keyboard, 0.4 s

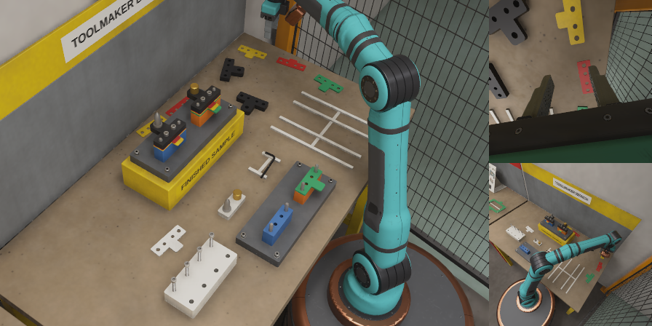R 162 1161 1578, 0 100 -1, 39 1 92, 50. Camera 1292, 5 76 65, 100 -7 0

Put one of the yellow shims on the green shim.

> a16 f43 w19 e2
